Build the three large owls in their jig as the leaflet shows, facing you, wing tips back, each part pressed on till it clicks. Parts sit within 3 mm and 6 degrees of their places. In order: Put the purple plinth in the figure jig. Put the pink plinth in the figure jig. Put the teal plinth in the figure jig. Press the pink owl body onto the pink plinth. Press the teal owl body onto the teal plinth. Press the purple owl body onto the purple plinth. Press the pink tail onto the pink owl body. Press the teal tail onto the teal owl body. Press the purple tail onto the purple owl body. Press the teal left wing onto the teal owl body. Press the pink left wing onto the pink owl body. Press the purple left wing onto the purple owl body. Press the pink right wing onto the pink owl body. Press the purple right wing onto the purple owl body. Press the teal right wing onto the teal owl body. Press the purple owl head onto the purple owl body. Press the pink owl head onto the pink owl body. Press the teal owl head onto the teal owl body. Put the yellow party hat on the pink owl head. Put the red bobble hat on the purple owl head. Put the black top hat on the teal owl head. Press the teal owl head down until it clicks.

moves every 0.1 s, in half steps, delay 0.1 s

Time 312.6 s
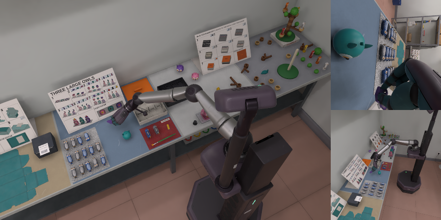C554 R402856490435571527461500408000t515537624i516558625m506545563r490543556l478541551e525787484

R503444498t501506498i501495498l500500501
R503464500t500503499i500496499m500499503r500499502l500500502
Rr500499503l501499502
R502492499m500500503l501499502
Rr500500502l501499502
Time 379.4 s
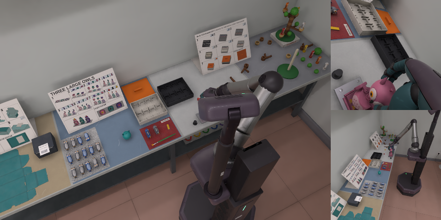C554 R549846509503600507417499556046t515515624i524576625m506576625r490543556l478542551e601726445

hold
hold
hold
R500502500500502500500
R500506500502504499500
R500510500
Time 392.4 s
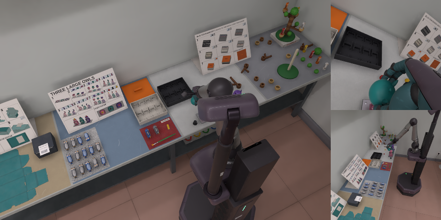C554 R531831506496600501498499600045t515515624i523575625m506576625r490543556l478542551e541711424

R627512537502574499500e361564531
R625514538502574499500e354584547
R624520540502572499500e360604565
R622528538502572499500e378620581
R613542533502566499500e404624592
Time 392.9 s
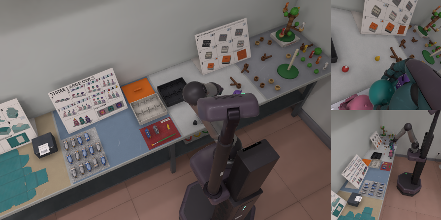C554 R556834514496600503548499588045t515515624i523575625m506576625r490543556l478542551e516723431

R598552527502556499500
R571558518502540499500
R542554510
R518540503500510500500
hold
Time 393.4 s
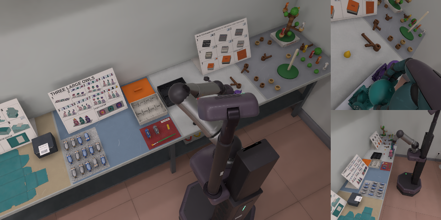C554 R574844520498600505576498565045t515515624i523575625m506576625r490543556l478542551e503743447

hold
hold
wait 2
Rt501530493m501486496
R502500499499500498500
R503504500499498498500
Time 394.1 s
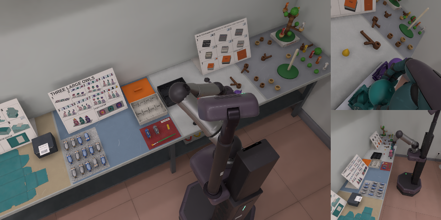C554 R575847520498600505577498564045t515515624i523575625m506576625r490543556l478542551e504744449

R501508502496496498500
R501508502
R500508500
R502510499
R502512499
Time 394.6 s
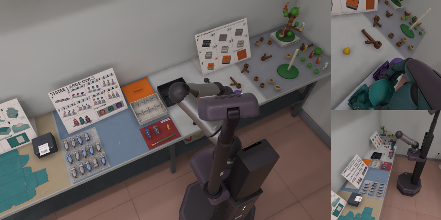C554 R574849520499600503576499565045t514515624i523575625m507576625r490543556l478542551e504746450

R502514499
R502516499
R502520499
R502522499t504530493
R502522499
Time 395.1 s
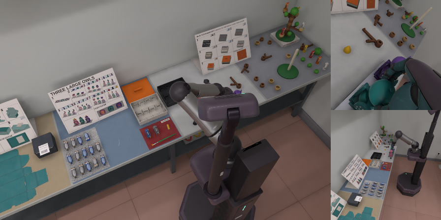C554 R575851520499600503576498565045t514515624i523575625m507576625r490543556l478542551e505746452

R502520499
hold
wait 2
R500506497500500500500t501518498i499492499m500493499
R500500497t500502500i500499500m500499500
Rt500498500i500502500m500502500
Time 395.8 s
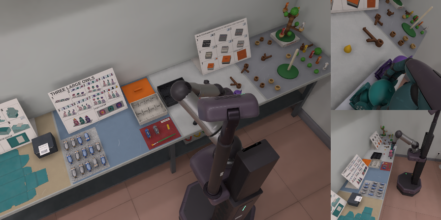C554 R575852521499600503576499565046t515514625i524575625m506575625r490543556l478542551e506746453

R500500497t500496500i500504500m500504500
Rt500492500i500509500m500509500r500499502l500499501
Rt500487499i500516500m500517500l500499504
Rt500491499i500512500m500512500r500498506l500499503
R502494499t500496500r500499504l501499505
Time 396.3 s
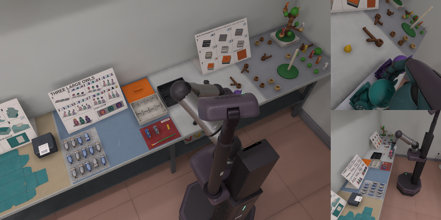C554 R575852520499600503576498565074t515501624i524590625m507591625r490541559l478540554e505745452

R502476499l500500503
R502456503500498500500r500500502l500500503
R503438520500488500500t500501500r500500502l500500502
R504434543500476500500r500500502e531460494
R503448574498458501500r500500502
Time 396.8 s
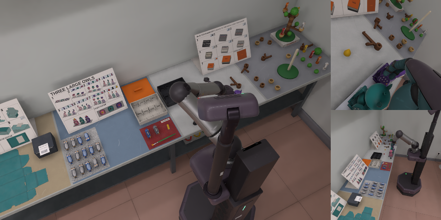C554 R574845522499600503574498567075t515501624i524591625m507592625r490541563l478540558e504744450

R503468597497446500500r500500502l501500501
R504484614499436498500r500500502
R505492622499434498500
R505504622502432499500l500499501e650482570
R505522619502434499500
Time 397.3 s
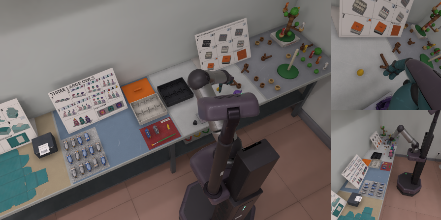C554 R575840542500600500543500590075t515502624i524591625m507592625r490540566l479540559e525733458

R503554607503440500500
R502582596501448502500
R500602571501460502500
R500608548501474502500
R500598523501486502500
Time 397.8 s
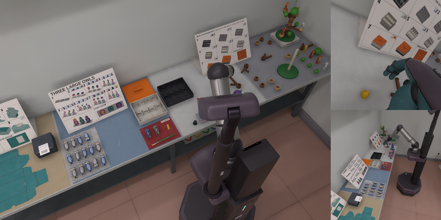C554 R575856563500600499505500600075t515502624i524591625m507592625r490540566l478539560e553743476

R500582510501494502500e556548535
R500552503e535532521
Re519518511
R499508498
hold
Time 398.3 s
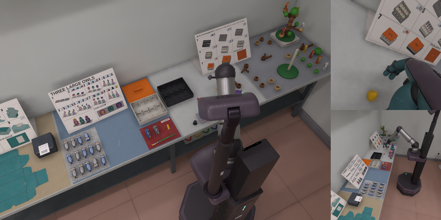C554 R575867565500600500502500600075t515502624i524591625m507592625r490540566l478539560e560749481

hold
R500500497
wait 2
R499514498502498499500t500512500i500487500m500488500
R496528498e519518511
R499536498t500512500i500488500m500488500e523522513
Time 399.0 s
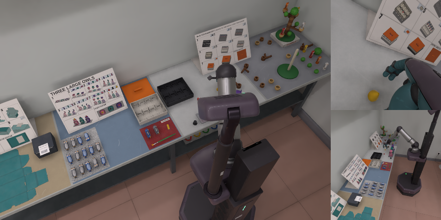C554 R575868565500600500502500600063t515507624i524585625m507586625r490540566l478539560e561749481

R499532498t500509500m500495500e520522512
R500528497t500503500i500495500m500495500e525518509
R499524498t500502500m500496500e526516507
R499522498t500499500i500499500m500500501e526516507
R499520498t501508499i500496500m500497500r500500499l501500499e525516506
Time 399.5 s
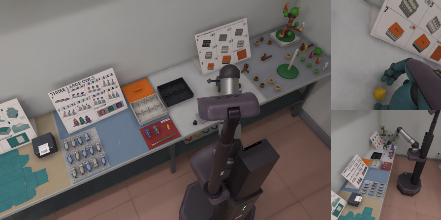C554 R575874565500600500501500600043t515517624i524574625m506575625r490540566l478539560e566753483

R499514498t500503500i500499500m500498500r500499500l501500500e518512503
Rt501508499i500496500m500495499r500500499l500500499
Rt500498500i500501500m499500500r500500501l500500501
Rm500501500
Ri500502500
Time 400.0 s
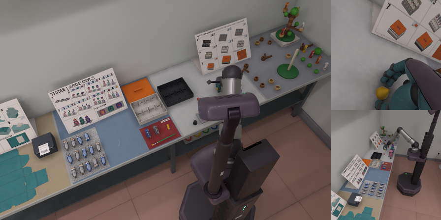C554 R575877565500600501501499600035t515522624i524572625m506573625r490540566l479539560e569755484

Ri500503500
Rt500503500i500496500m500495500
hold
hold
Rt500503500i500495500m500495500
R500500497t500503500i500495500
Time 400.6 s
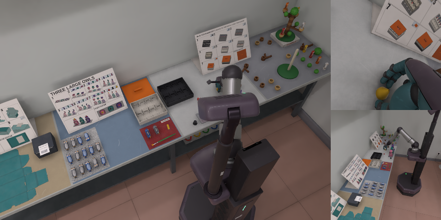C554 R575877565500600501501499600031t515523624i524570625m506569625r490540566l479539560e569755484

Ri500495500m500495500
Rt500503500i500494499m500495500l500500499
Rt500503500i500494499m500495500
R500498497t500503500i500494500m500495500
R500496497t500498500m501500500
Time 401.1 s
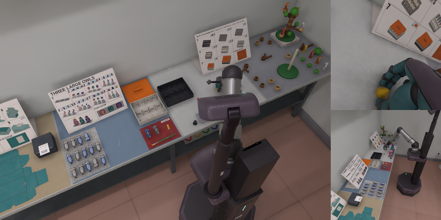C554 R575877565500600501501499600021t515527624i524563625m506562625r490540566l478539559e569755484

R500488497t499500500i500501500m500499499
R500478497t500505499i499500499m500498499r500500499
R499464498t501510498i499497498m499495498r500500497l501501498
R499454498t501510498
R500450497t500507499i500497500r500500497l501500497
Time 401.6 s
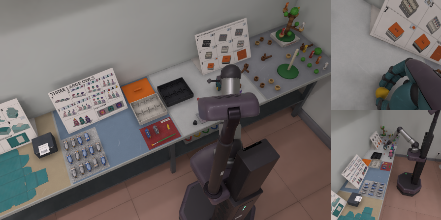C554 R575872565500600501501499600018t515528624i524561625m506561625r490540564l479540558e566752482

R500452497r500500497l500500498
R500462497r500500497l500500498
Rt500508498i499496498m500494498r500500497l500500498
hold
Rt500509498i499496499r500501497l500501498
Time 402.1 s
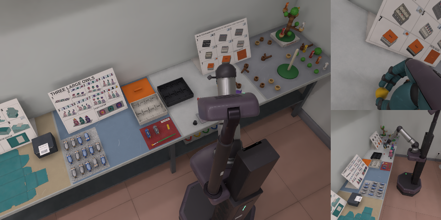C554 R575865565500600501501499600018t515527624i524561625m506560625r490540560l479540555e560748480

Rt500510498m500495499l500501498
Rr500501497l500501498
Rr500501498l500501498
hold
hold
R498500497r499501499
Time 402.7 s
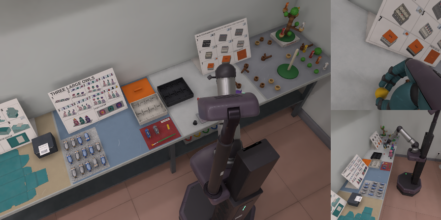C554 R575865565500600501501499600018t515528624i523561625m506560626r490542557l478541551e560748480

hold
hold
hold
R500470497
R499440493500496500500
R492400481500490500500
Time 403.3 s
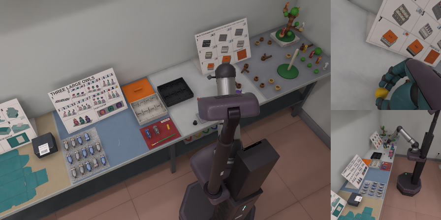C554 R574864564500600500501500600018t515528624i523561625m506560626r490542556l478542551e560748480

R485378466500484500500
R473372440500472500500
R463380415499458498500t499511497m500494497r500501500e497404410
R453406392497446500500t499512497i499495499m500493497e513410408
R444434376497436500500e523424410
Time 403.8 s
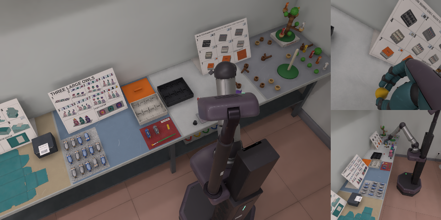C554 R570841555501600501484499599017t515528624i523560625m506560625r490543556l478542551e556732467

R438462368498432501500t500512497e531438420
R437482363498430501500
R436494362498428501500
R437502363498430501500
R441510371498432501500
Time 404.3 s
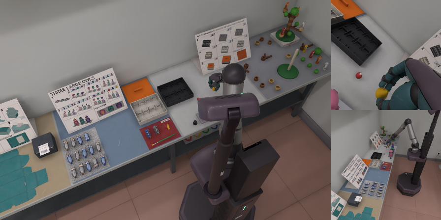C554 R558834528501600500441500581017t514528624i523560626m507560625r490543556l478542551e561719451

R446516384498440501500
R460526414498456501500
R474532444498472501500
R488528472
R496516488500494500500
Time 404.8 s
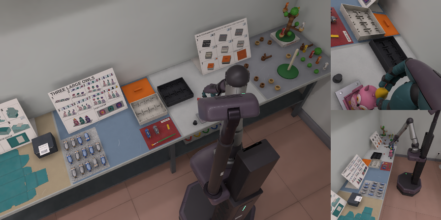C554 R549838509501600500418501557017t514528624i523560626m507560625r490543556l478542551e563716445

hold
R500500497500498500500
hold
hold
hold
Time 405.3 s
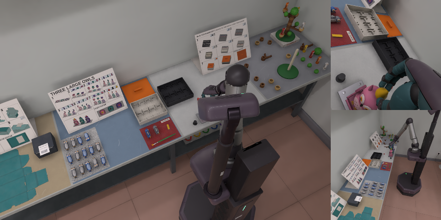C554 R549840509501600500416501555017t514528624i523560626m507560625r490543556l478542551e564717446

R502504496497500500500
R502508496496500501500
R502512496
R502512499
R501510502
R500508503
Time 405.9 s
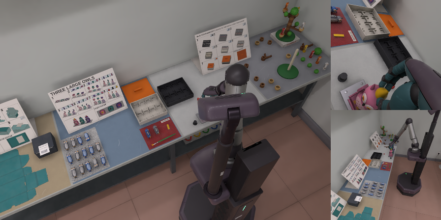C554 R549842508500600498416502555017t514528624i523560626m507560625r490543556l478542551e564718448

R501508502
R500508500
R502510499
R500512497
R500512497t502512497i500496498m499493497
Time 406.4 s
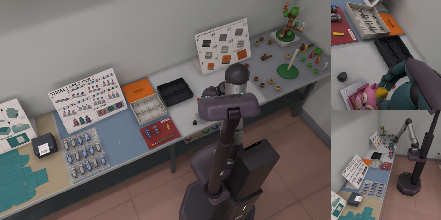C554 R549844509500600498416502555017t514528624i523560626m507560625r490543556l478542551e565719450

R500512497
hold
R502510499
hold
hold
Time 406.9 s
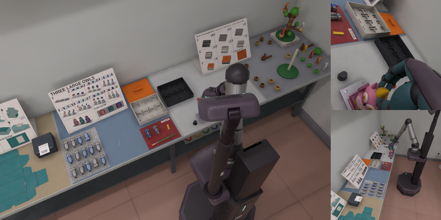C554 R549845509500600498416501555017t515527624i524560625m506559625r490543556l478542551e565719451

R500508497
hold
R500506497t500506499i500498500m500497499
R500502497t500501500i500500501m500499500
R500500497t500498500i500502500m500502500
Rt500496500i500504500m500504500
Rt500491500i500512500m500514500r500499502l500499501
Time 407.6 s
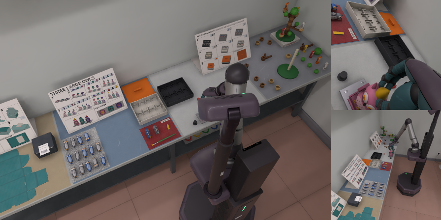C554 R549845509500600498416502555022t515524625i524562625m506562625r490543556l478542551e565719451

Ri500512500m500514500r500500504l500499504
R502486499t500497500m500509500r500499504l500499503
R502462499r501497504l501499505
R501444507500510500500r500498504l501499504
R495438522502528499500t500501500r500498504l501499504
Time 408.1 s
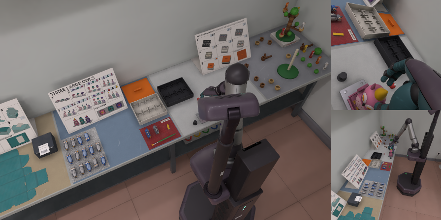C554 R549842509500600498417501555040t515519625i524574625m506574625r490540561l478540556e564718450

R488448543502548499500r500500502
R485464558502564499500r500500502
R482480568502574499500l500500501
R480490572502580499500e453502502
R479496573502582499500r500500501e439508510
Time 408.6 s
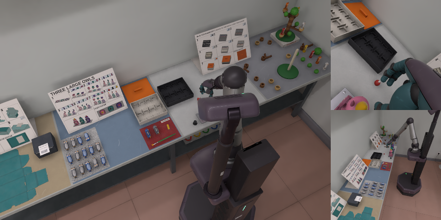C554 R546834520500600498447502585040t515519625i524574625m506574625r490540565l479539560e558715443

R480504575502582499500e415518519
R480518575503582500500e383534526
R482536573504582499500e341560534
R481560569503576498500e319588542
R481586563505568496500e316616549
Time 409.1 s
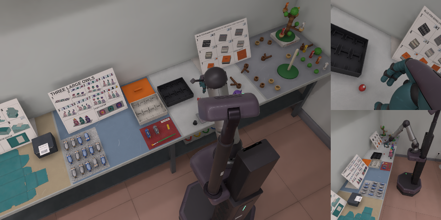C554 R542837534499600498496502600040t515519625i524574625m506574625r490540566l478539560e541720447

R484608551503554498500
R490622536503540498500
R496618521502526499500
R500604510502514499500
R502574503
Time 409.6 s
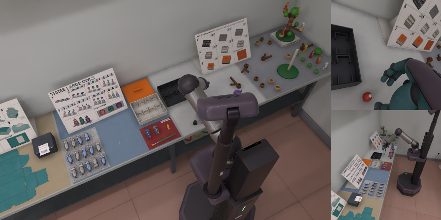C554 R539861543500600500529501596040t515519625i524574625m506574625r490540566l478539560e515744460

R503542500
hold
hold
hold
hold
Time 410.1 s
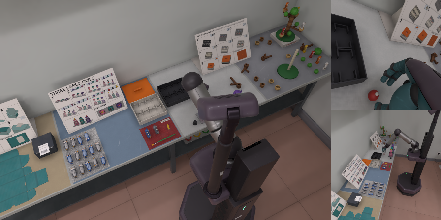C554 R539866543500600500530500595040t515519625i524574625m506574625r490540566l478539560e519745464

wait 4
R503514500
R503528500
R503536500
R503532500
R502526499
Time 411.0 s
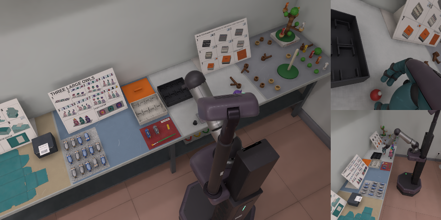C554 R539870544500600500530500595040t515519625i524574625m506574625r490540566l478539560e522746467

R500522497
R500522497
R502520499
R500514500
hold
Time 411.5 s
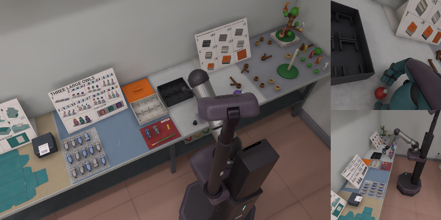C554 R539876544500600500530500595040t515519625i524574625m506574625r490540566l478539560e527748472

R502502499
hold
hold
hold
Rt500506500i500496500m500495500
R502498499
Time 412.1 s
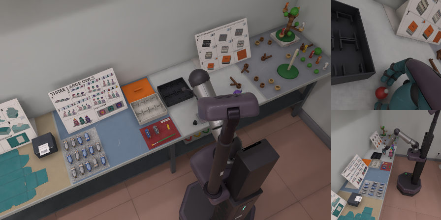C554 R539876544500600500530500595039t515519625i524574625m506574625r490540566l478539560e528748472

Rt500506500i500496500m500495500
Rt500505500i500496500m500495500
Rt500505500i500496500m500495500
Rt500505500i500496500m500495500
Rt500505500i500496500m500495500
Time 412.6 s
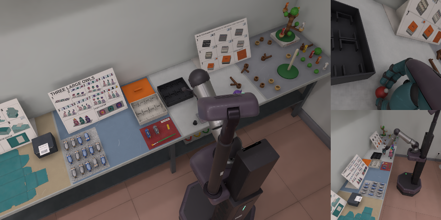C554 R539876544500600500530500595024t515528625i524567625m506566625r490540566l478539560e528748472

Rt500500499i500496500m500495500
R502496499i500496500m500500499
R500492497t501508498i499499500m500498499
R502482499t501516496i499497499m500496498r500500497l501500497
R502472499t502518495i499496498m500493497
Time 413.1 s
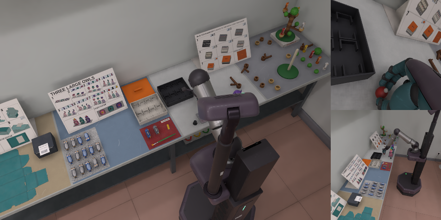C554 R539875544500600500530500595019t515530624i524564626m506564625r490540566l479539560e527748471

R502460499t501512497m500493498r500500497
R502452499i499494498r500500497l501500497
R502452499r500500497
R502458499r500500497
R502470499r500500497l500500498e451508470
